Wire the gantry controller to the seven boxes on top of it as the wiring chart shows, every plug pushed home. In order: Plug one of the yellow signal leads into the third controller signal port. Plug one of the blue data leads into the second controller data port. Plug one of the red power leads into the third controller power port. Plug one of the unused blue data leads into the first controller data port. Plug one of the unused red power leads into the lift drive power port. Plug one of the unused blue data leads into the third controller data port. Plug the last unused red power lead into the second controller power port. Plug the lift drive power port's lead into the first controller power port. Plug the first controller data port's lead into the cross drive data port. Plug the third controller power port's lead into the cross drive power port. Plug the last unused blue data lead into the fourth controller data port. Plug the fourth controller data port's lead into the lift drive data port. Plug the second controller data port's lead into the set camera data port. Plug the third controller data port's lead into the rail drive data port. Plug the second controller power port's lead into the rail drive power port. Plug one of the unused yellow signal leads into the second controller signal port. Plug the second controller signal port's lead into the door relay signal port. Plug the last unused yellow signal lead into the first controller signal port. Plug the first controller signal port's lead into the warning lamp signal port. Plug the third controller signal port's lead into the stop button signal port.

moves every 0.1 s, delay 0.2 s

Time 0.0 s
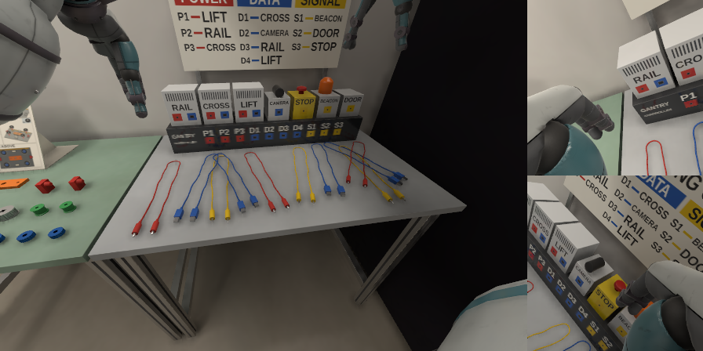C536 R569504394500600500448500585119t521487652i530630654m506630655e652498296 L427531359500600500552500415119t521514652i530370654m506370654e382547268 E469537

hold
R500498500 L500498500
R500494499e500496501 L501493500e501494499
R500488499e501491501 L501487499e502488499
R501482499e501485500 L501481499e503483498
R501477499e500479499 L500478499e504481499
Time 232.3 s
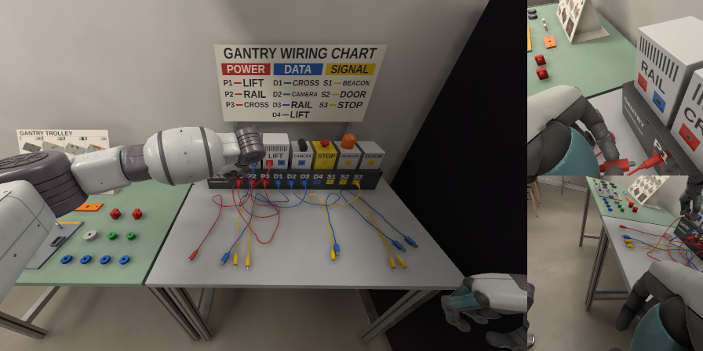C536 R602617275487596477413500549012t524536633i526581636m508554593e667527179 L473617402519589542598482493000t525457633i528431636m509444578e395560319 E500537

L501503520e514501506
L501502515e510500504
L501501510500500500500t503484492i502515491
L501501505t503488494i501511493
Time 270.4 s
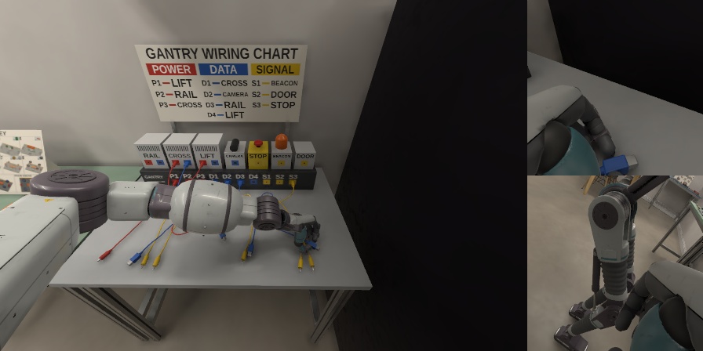C536 R619650194500600496400500501012t524536633i526581636m508554593e641500145 L543653345536588470438499421009t525463633i527421635m508446593e399572319 E500537

Lt499498500i500505500
Lt499497500i500505500
Lt500497499i501503499
L500502500t501489496i502510495m500500497
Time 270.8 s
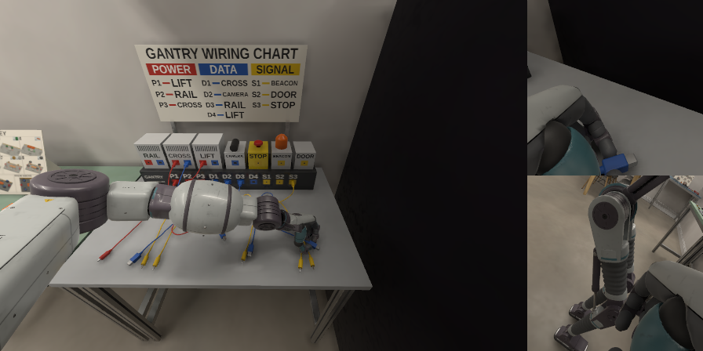C536 R619650194500600496400500501012t524536633i526581636m508554593e641500145 L543653345536588470438499421005t525462633i527427636m508446593e399572319 E500537

Lt501482492i503516491m500501496
Lt501481491i503518490
Lm500500496
Lm500500496
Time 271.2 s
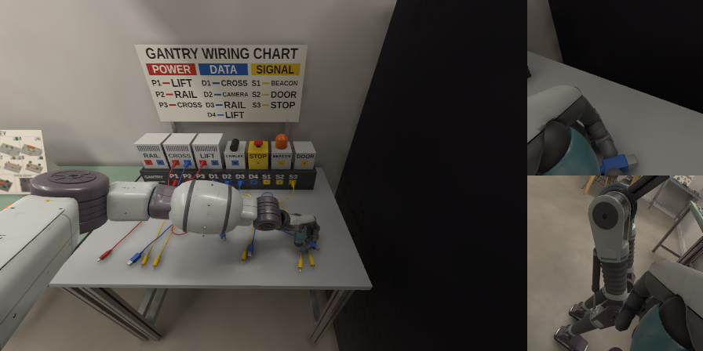C536 R619650194500600496400500501012t524536633i526581636m508554593e641500145 L543653345536588470438499421003t525460633i527428635m508446590e399572319 E500537

Lt502482492m500500496
Lm500500496
hold
L501502500t502481492m501500496
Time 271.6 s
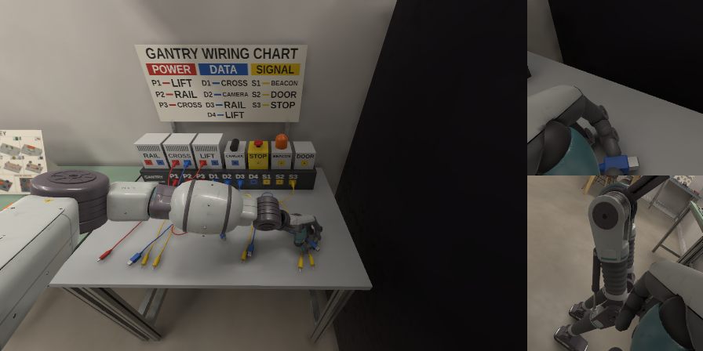C536 R619650194500600496400500501012t524536633i526581636m508554593e641500145 L543653345536588471438499421001t524459632i532429636m508446585e399572319 E500537

hold
Li499518489m500499497
L500501501
hold
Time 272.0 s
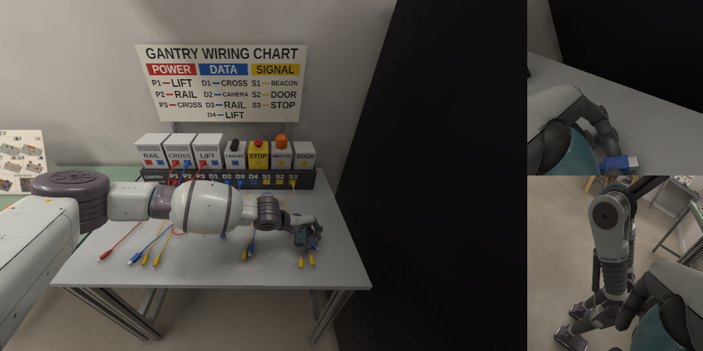C536 R619650194500600496400500501012t524536633i526581636m508554593e641500145 L544653345536588471438499421001t524459633i532429636m509446581e399572319 E500537

L500502501t503481491m500499499
hold
hold
hold
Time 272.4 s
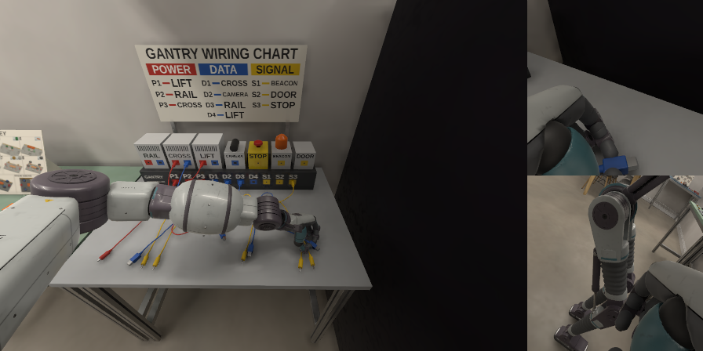C536 R619650194500600496400500501012t524536633i526581636m508554593e641500145 L544653345536588470438499421002t524459633i527428636m509444579e399572319 E500537

hold
hold
L500497500
L500494500
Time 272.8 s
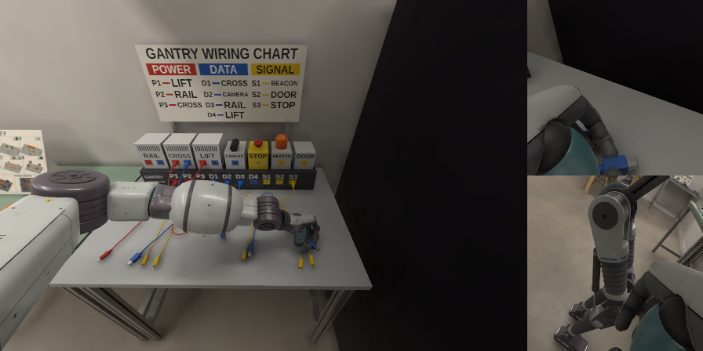C536 R619650194500600496400500501012t524536633i526581636m508554593e641500145 L544653345536588471438499421002t524459633i527428636m509444579e399572319 E500537

L500489500
L499485500
L498482502500497500500
L497482504500493500500
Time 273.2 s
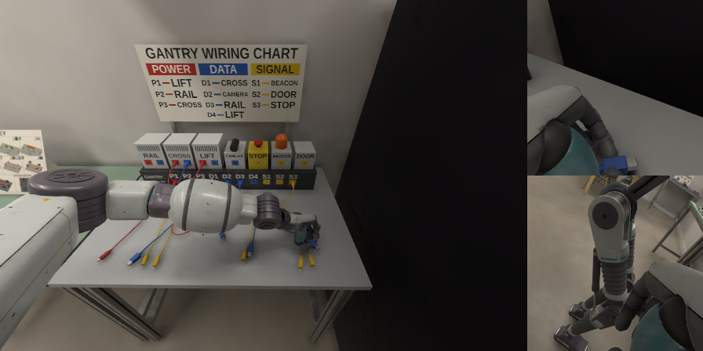C536 R619650194500600496400500501012t524536633i526581636m508554593e641500145 L543650345536588471438499421002t523459633i527428636m509444579e398570319 E500537

L493475506500487500500e488503493
L488467510500481500500e484503491
L481466514500476500500e482505490
L476474515500473500500e485509490
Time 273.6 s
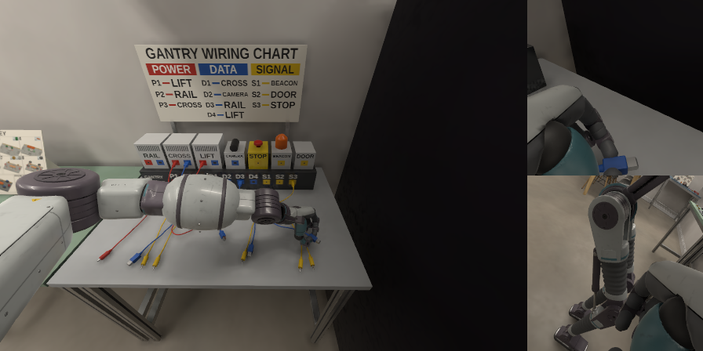C536 R619650194500600496400500501012t524536633i526581636m508554593e641500145 L541640347540588476450499414002t523459633i527428636m509444579e393570317 E500537

L472480517501471500500e486510490
L471484518501471500500e491509492
L472488517501471500500e496508495
L474490516501472500500e501506499
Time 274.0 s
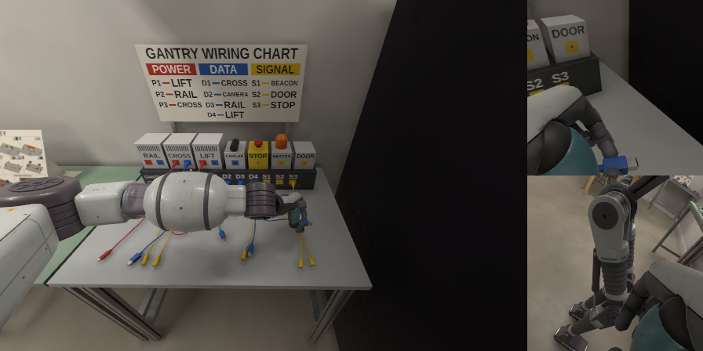C536 R619650194500600496400500501012t524536633i526581636m508554593e641500145 L533630354546588491482500402003t523459633i527428636m509444579e388573313 E500537

L475492517500472501500e506506502
L475495517500471501500e510507504
L476496518500471501500e514506506
L477499517500471501500e517507507
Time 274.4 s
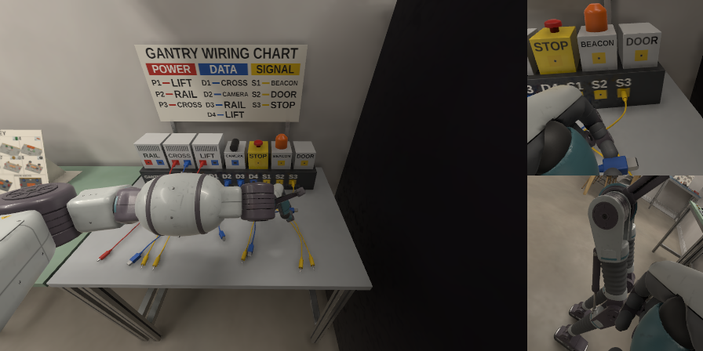C536 R619650194500600496400500501012t524536633i526581636m508554593e641500145 L519625363546588513527500404003t523459633i527428636m509444579e388576312 E500537

L477501517500471501500e519508507
L476504517500471502500e520510507
L475508517500471502500e520512506
L476511517500471501500e521513506
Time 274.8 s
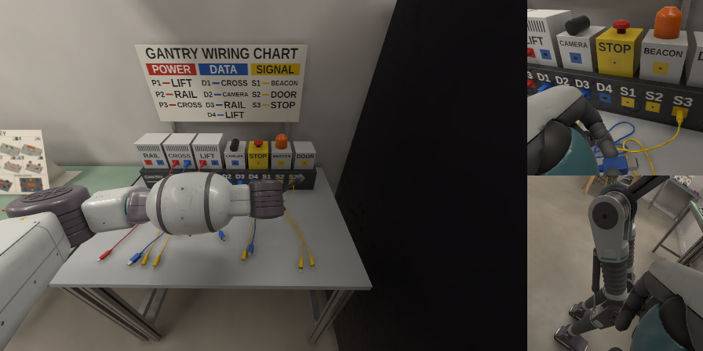C536 R619650194500600496400500501012t524536633i526581636m508554593e641500145 L509624371538587531564499423003t523459633i527428636m509444579e394580314 E500537

L476511518500471501500e521513505
L477513517500471501500e523515505
L478515518500471501500e524508507
L480519520499472501500e523488514
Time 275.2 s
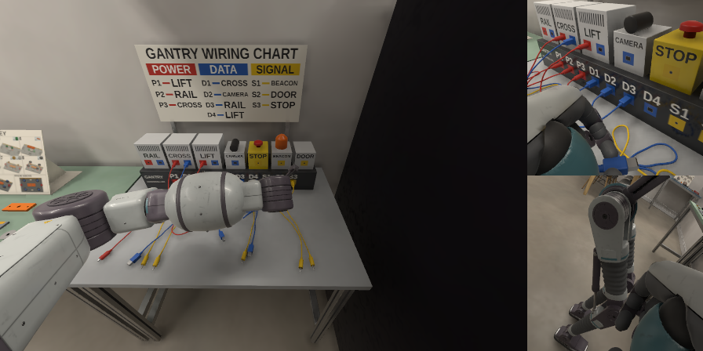C536 R619650194500600496400500501012t524536633i526581636m508554593e641500145 L499627377524588542587499451003t523459633i527428636m509444579e400584315 E500537

L482521525499473501500e524477517
L484522529500476501500e526483515
L491521530500483501500e526496510
L496518529499489501500e524503507
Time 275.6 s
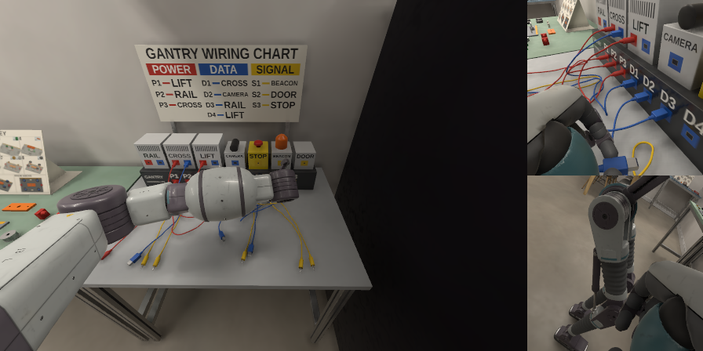C536 R619650194500600496400500501012t524536633i526581636m508554593e641500145 L489635386506588548599499489003t523459633i527428636m509444579e408582320 E500537

L499513527499493501500e521503505
L501509525500496500500e518502504
L501504522e513499503
L500501518e509498503
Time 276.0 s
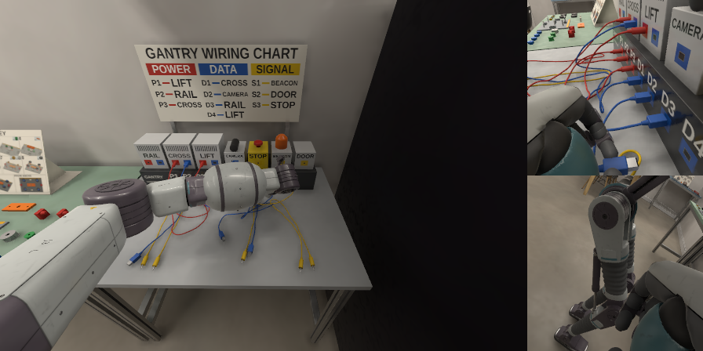C536 R619650194500600496400500501012t524536633i526581636m508554593e641500145 L486643400495588547600500510003t523459633i527428637m509444579e420581324 E500537

L500499513e506498502
L501500508e504499502
hold
L500500501
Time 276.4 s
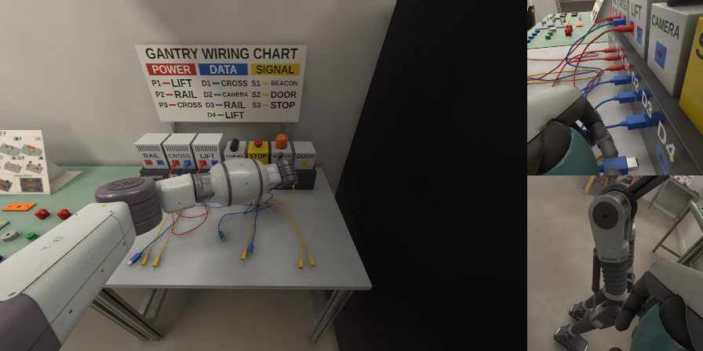C536 R619650194500600496400500501012t524536633i526581636m508554593e641500145 L486644407495588547599500510003t523459633i527428637m509444579e423581325 E500537

hold
hold
L501499504501499502500
L502497508501498504500
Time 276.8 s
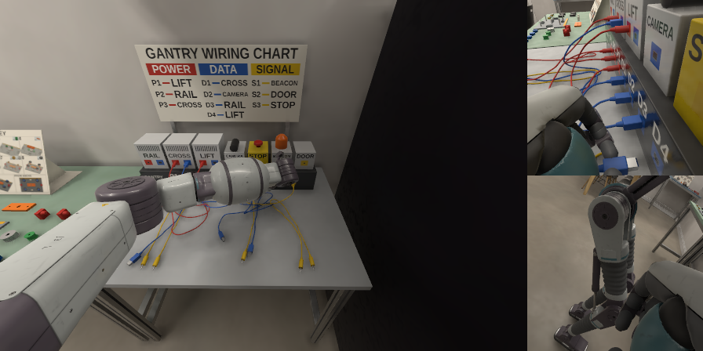C536 R619650194500600496400500501012t524536633i526581636m508554593e641500145 L486643407495588547599500510003t523459633i527428637m509444579e423580325 E500537

L503497511501497505500
L502498511501497505500
L501499509
L500499507
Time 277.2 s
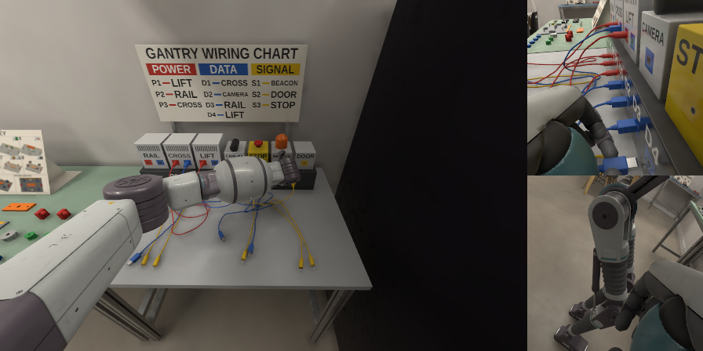C536 R619650194500600496400500501012t524536633i526581636m508554593e641500145 L486642411489587548599505513003t523459633i527428637m509444579e429580326 E500537

L499499507
L500499507
hold
L500500503
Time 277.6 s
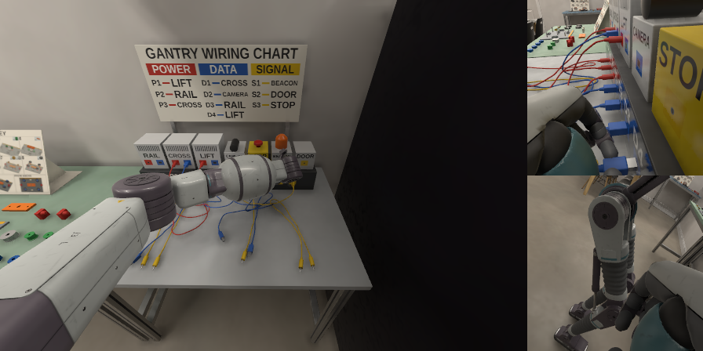C536 R619650194500600496400500501012t524536633i526581636m508554593e641500145 L487642414487587548599506514003t523459633i527428637m509444579e431579327 E500537

hold
hold
hold
L500500504
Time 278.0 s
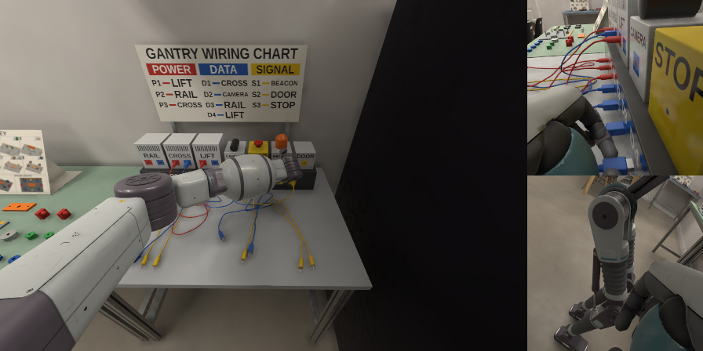C536 R619650194500600496400500501012t524536633i526581636m508554593e641500145 L487642415488587548599506514003t522459633i527428637m509444579e432579327 E500537

L501500506
L501500507
L501499508
L501500509
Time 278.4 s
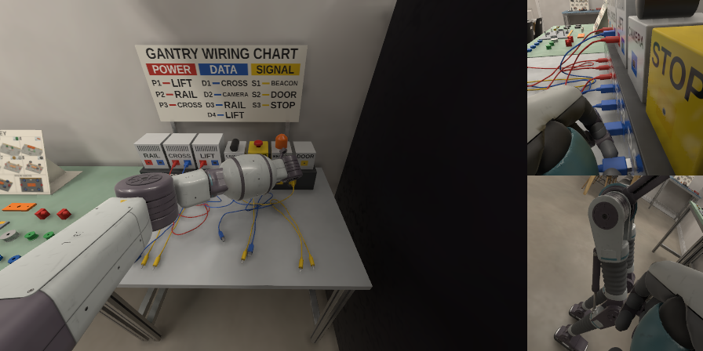C536 R619650194500600496400500501012t524536633i526581636m508554593e641500145 L487642416487587548599506514002t522459633i527428637m509444579e432579327 E500537

L501500510
L501500511
L501500512
L501500512
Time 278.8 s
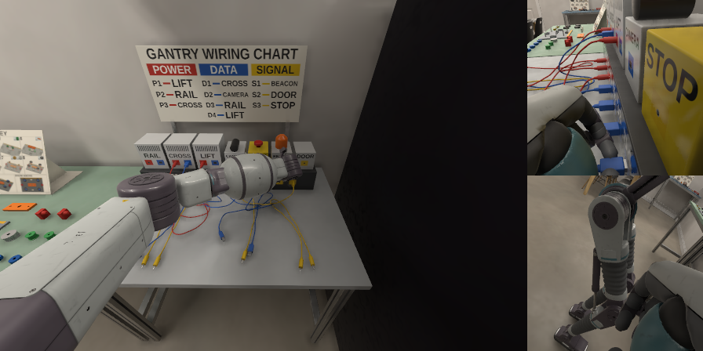C536 R619650194500600496400500501012t524536633i526581636m508554593e641500145 L487642418487587549599506514002t520458632i527427637m509444579e434579328 E500537

L501500511
L500500510
hold
hold
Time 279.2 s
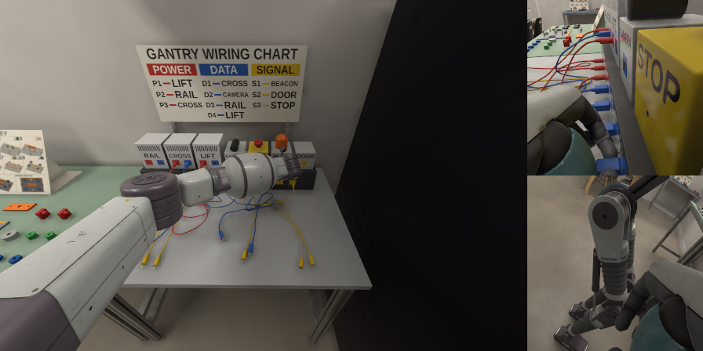C536 R619650194500600496400500501012t524536633i526581636m508554593e641500145 L487642419487586549599506514002t519458632i527427637m509444579e435579328 E500537

L501500507t504491497i502511495
L501500506t500501500i500501500
Li500499500
hold
Lt500501500
Lt500502500i501500500
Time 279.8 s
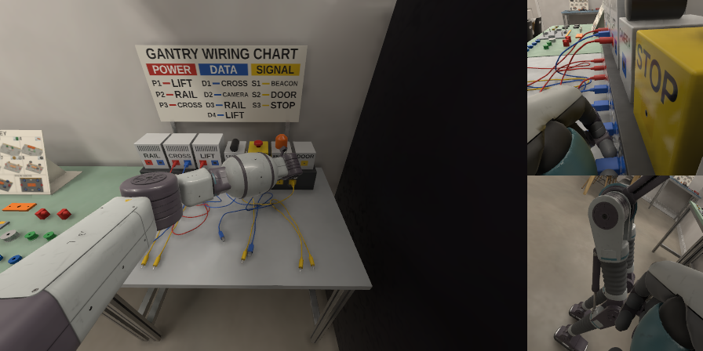C536 R619650194500600496400500501012t524536633i526581636m508554593e641500145 L487642419487586549599506514004t519459632i526425637m509444579e435579328 E500537

Lt501505500i500496500m500500501
Lt502506501i499493499m500501506
Lt503504501m500502509
L498500504t504501501i500495499m500502509
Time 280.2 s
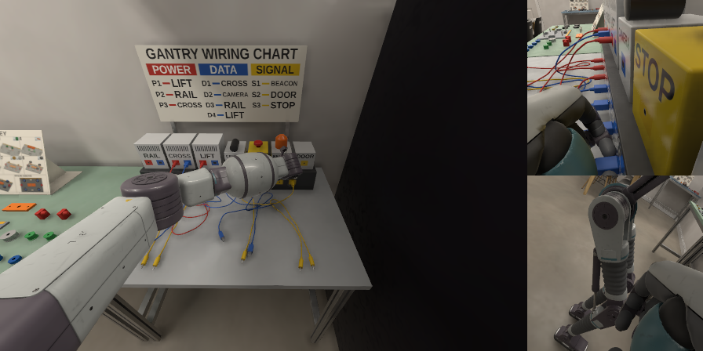C536 R619650194500600496400500501012t524536633i526581636m508554593e641500145 L487642419487587549599506514009t520463632i526422636m509445580e436579328 E500537

L498500503t505500501i500497500m500500507
L498497501t505499500i500502499m500499505
L498493498t505496499i501507498m500499500
L499488490t505492498i502511497m500500496
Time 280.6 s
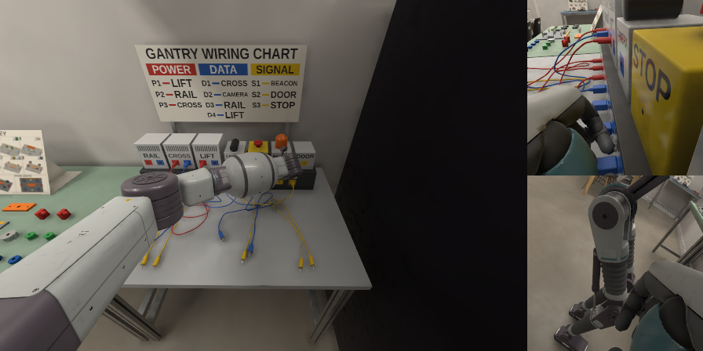C536 R619650194500600496400500501012t524536633i526581636m508554593e641500145 L487641419488587549599507514012t520464632i526417635m509446591e435579327 E500537

L499487479t503493498i501508498m500501496
L498488468500501500500t501498499i500502499m500501499e476497497
L495490462500505500500t500504502i499495502m500500503e468493497
L490485460499514500500t499509503i498491503m500501504e452486493
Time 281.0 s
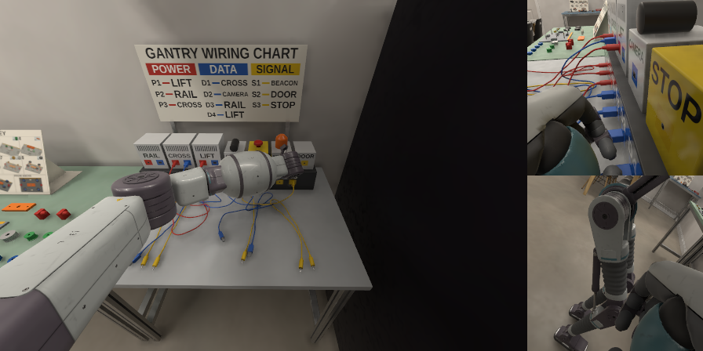C536 R619650194500600496400500501012t524536633i526581636m508554593e641500145 L487637411488586549599506513000t525457630i527427632m509446587e428578326 E500537

L485480459498523499500m500500503e437482488
L481476462498528499500i499495501m500499503e429476482
L479479467498531499500e429475477
L480480476499532499500t500501500e431474473
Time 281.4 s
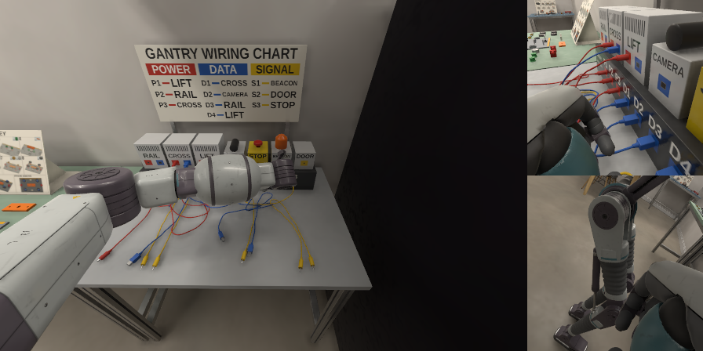C536 R619650194500600496400500501012t524536633i526581636m508554593e641500145 L482629395503587550599506484012t524465633i526418635m509446592e405571322 E500537

L481486481498533499500e434477468
L481489486498533499500e437479463
L480490489499533499500e440481459
L481494491499533499500e444484456
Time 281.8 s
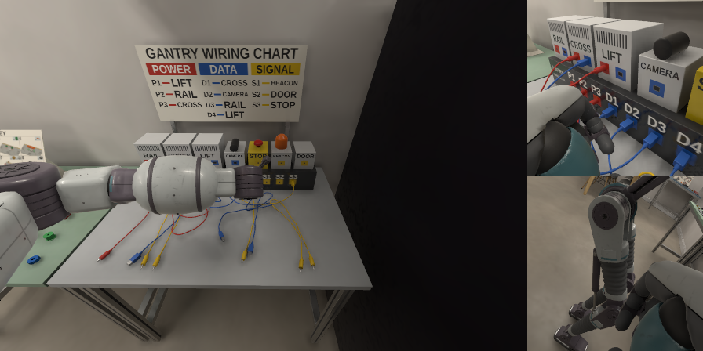C536 R619650194500600496400500501012t524536633i526581636m508554593e641500145 L476623387522587543584505446014t524466633i526417635m509445593e384563313 E500537

L482496492499533498500e450486455
L483497495499533498500e457485457
L483500496498533499500e464486462
L483500497498533499500e471485467
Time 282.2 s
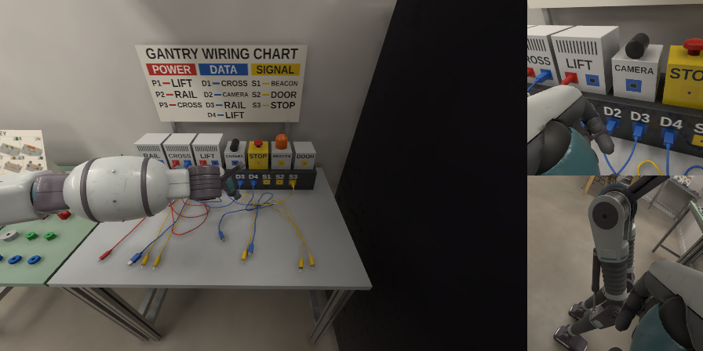C536 R619650194500600496400500501012t524536633i526581636m508554593e641500145 L469621382541588525546504411014t524466633i526417635m509445593e359555292 E500537

L484502496499533499500e479484474
L485502497500529498500e486481482
L487504497499525498500
L489505497499523499500e499477499
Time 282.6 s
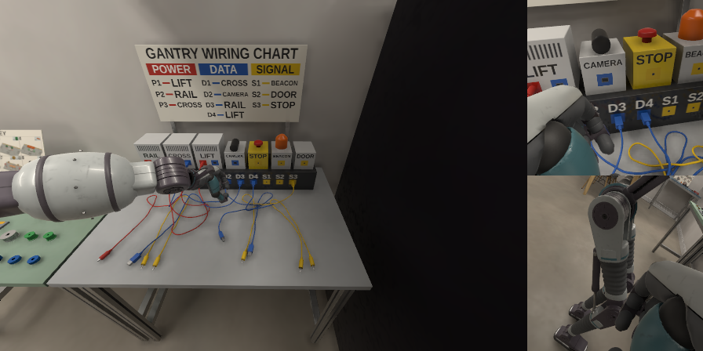C536 R619650194500600496400500501012t524536633i526581636m508554593e641500145 L463622379547588503502502400014t524466633i526417635m509445593e350548282 E500537

L490504498499521499500e501479501
L490505499500518500500e501493501
L491505499500517500500e500511500
L491509496499519500500e498528497
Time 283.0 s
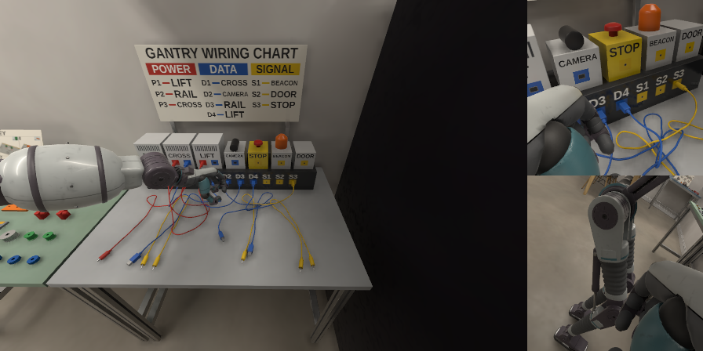C536 R619650194500600496400500501012t524536633i526581636m508554593e641500145 L459624378546588489475501403014t524466633i526417635m509445593e349542282 E500537

L489510494499522500500e499533497
L488514492499525500500e503529502
L490519490499528500500e508527508
L492522489499530500500e513525514
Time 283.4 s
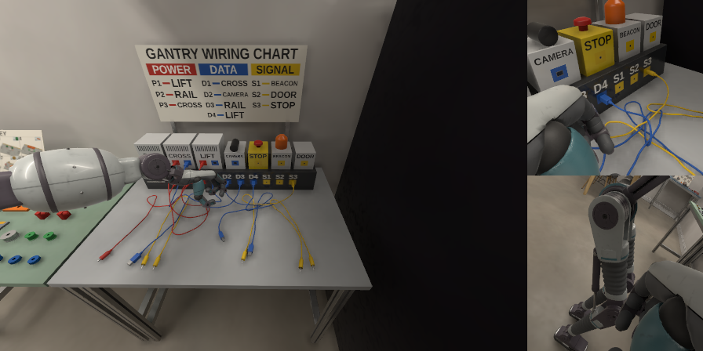C536 R619650194500600496400500501012t524536633i526581636m508554593e641500145 L455628375540588476449500414014t524466633i526417635m509445593e349550281 E500537

L497527486499529500500e516523517
L501530486499525500500e517521517
L503524488500518500500e514515513
L502516492500510500500
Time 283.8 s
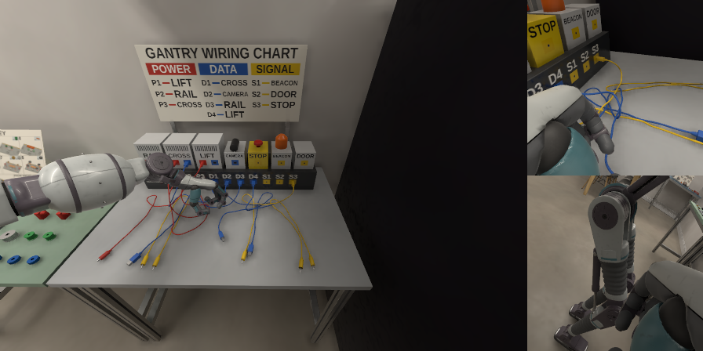C536 R619650193500600496400500501012t524536633i526581636m508554593e641499145 L452639368526588461416500445014t524466633i526417635m509445593e355562287 E500537

L501506496499504500500
hold
L500500501
hold
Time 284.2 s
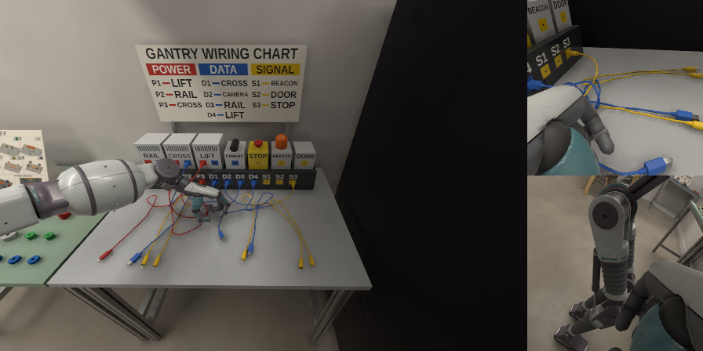C536 R619650194500600496400500501012t524536633i526581636m508554593e641500145 L452643366522588458412500453014t524466633i526417635m509445593e358565289 E500537

hold
hold
L502500495499500499500
L505500490496499498500
L508503483493498496500
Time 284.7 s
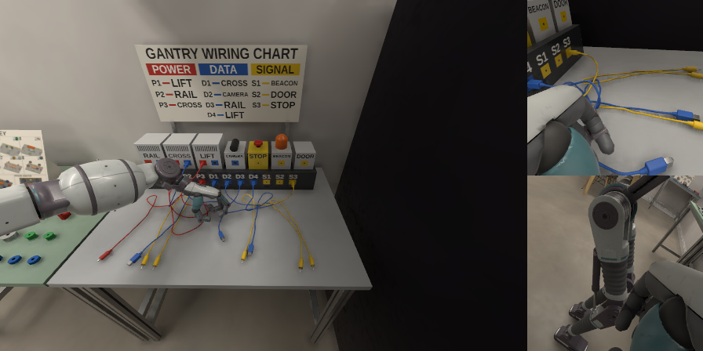C536 R619650194500600496400500501012t524536633i526581636m508554593e641500145 L453644366522588458412500453014t524466633i526417635m509445593e358565289 E500537

L511506478490497495500
L511513477491497495500
L509517482493498496500e500510497
L505520488e501508499
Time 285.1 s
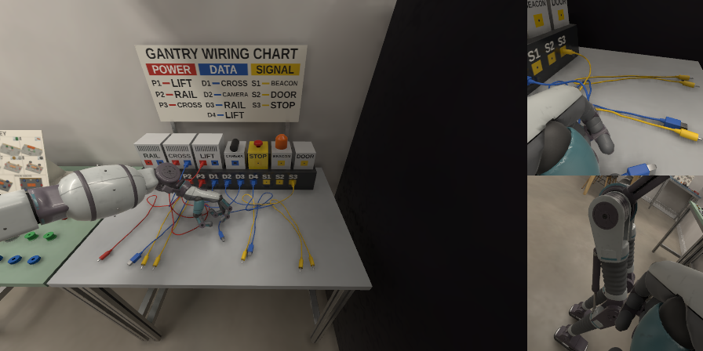C536 R619650194500600496400500501012t524536633i526581636m508554593e641500145 L456645359528582451413500451014t524466633i526417635m509445593e357568288 E500537

L502517495
L500512499
L500507500
L500503500
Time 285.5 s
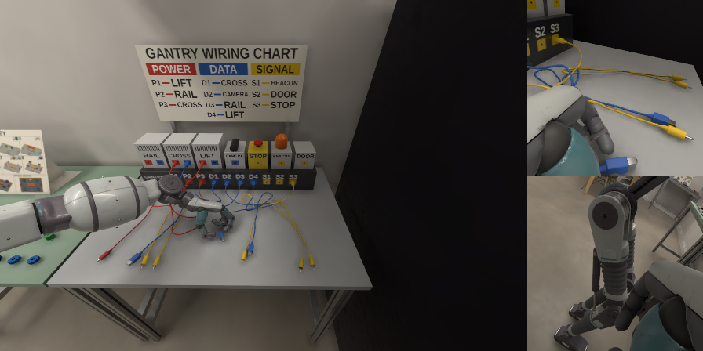C536 R619650194500600496400500501012t524536633i526581636m508554593e641500145 L459652354531578446414500449014t524466633i526417635m509445593e357572287 E500537

hold
hold
hold
Lt499497500i500503500
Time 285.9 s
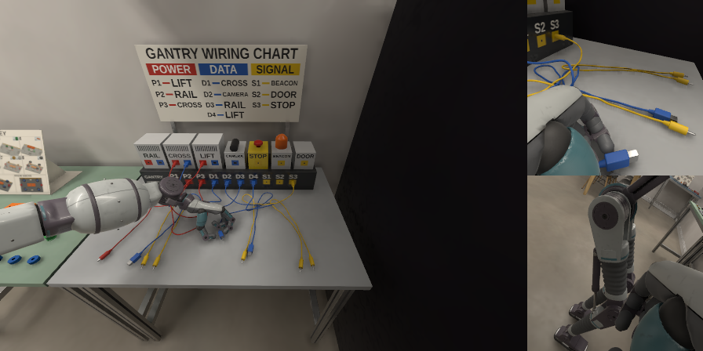C536 R619650194500600496400500501012t524536633i526581636m508554593e641500145 L459653354531578446414500449014t525466633i526417635m509445593e357572287 E500537

Lt500495500i501505500
hold
Li500505500
Li500505500
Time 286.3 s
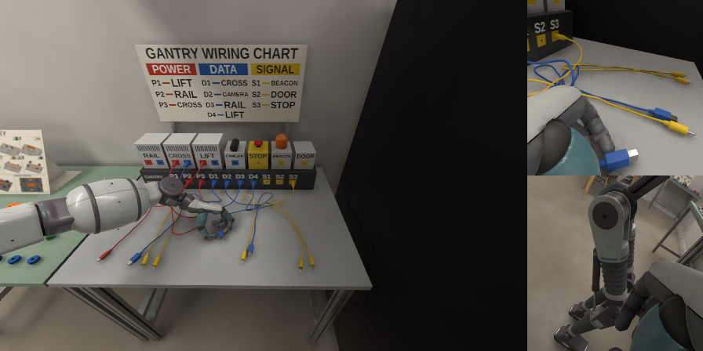C536 R619650194500600496400500501012t524536633i526581636m508554593e641500145 L459653354531578446414500449008t525462633i526421635m509445593e357572287 E500537

L501501499i500505500
Lt499499500i501505500
Lt499497500i501505500
L500501500t499497501i501505500
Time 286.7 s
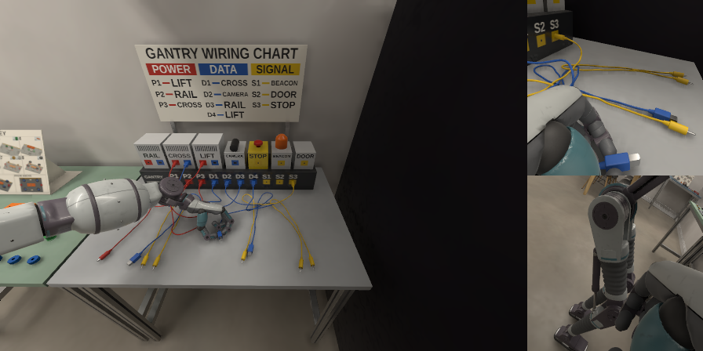C536 R619650194500600496400500501012t524536633i526581636m508554593e641500145 L459653354531578446414500449004t525461633i527427635m509445593e357572287 E500537

Lt499498500i500503499
L500502500t500490496i501510495m500500497
Lt501483492i503516490m500501496
Lt501481491i504517489
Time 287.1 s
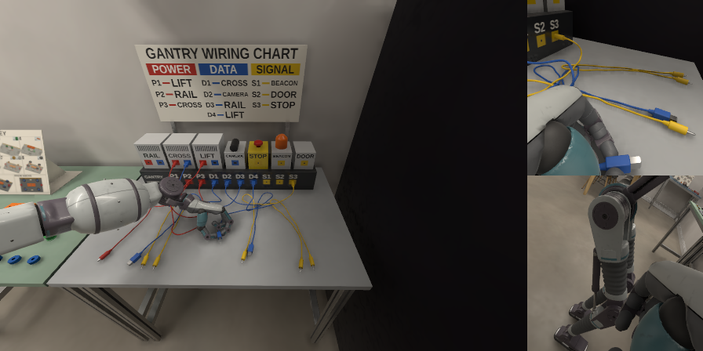C536 R619650194500600496400500501012t524536633i526581636m508554593e641500145 L459653354531578446414500449002t525460633i527429636m509445593e357572287 E500537

Lm500500496
Li503518490m500500496
Lm500500496
Lm500500496
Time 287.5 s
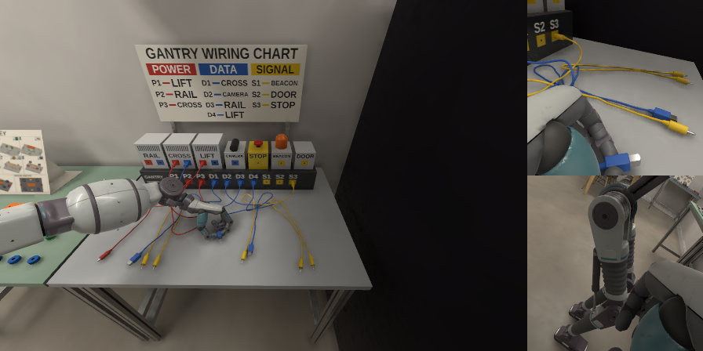C536 R619650194500600496400500501012t524536633i526581636m508554593e641500145 L459653354531578446414500449000t525458632i527430635m509446587e357572287 E500537

hold
Lm500500496
hold
Lm500500497
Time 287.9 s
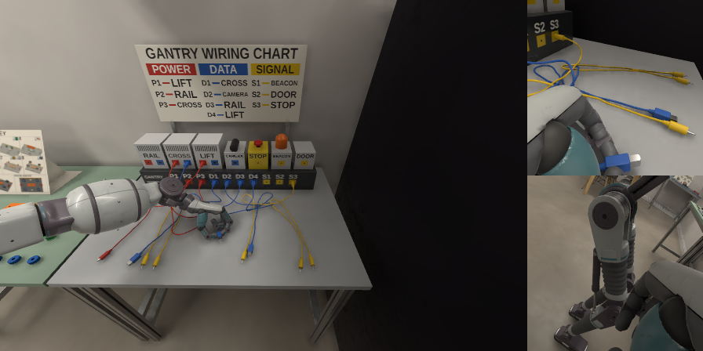C536 R619650194500600496400500501012t524536633i526581636m508554593e641500145 L459653354531578446414500449000t525458633i527430635m509446583e357572287 E500537

hold
Lm500499498
L500500500
L500498500
L500494500t501483492i503516490m500499499
L500489501t501487494i503513492
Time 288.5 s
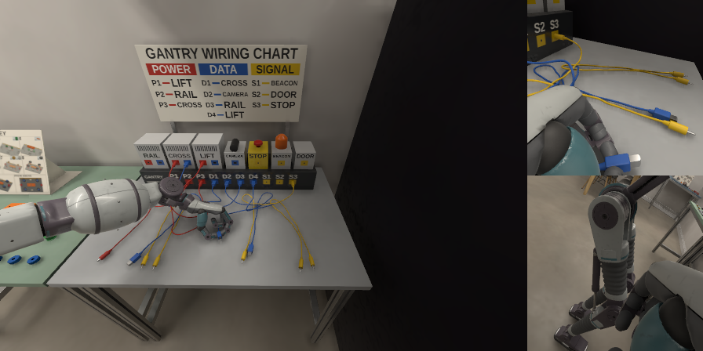C536 R619650194500600496400500501012t524536633i526581636m508554593e641500145 L459653354531578446414500449000t525458633i527430635m509445579e357572287 E500537

L500485501t500491496i501509495m500499498
L500484500499497501500t500492497i499508496m500500499
L500483500498494502500
L501475500496489505500t501491496i502509495m500500501e490478494
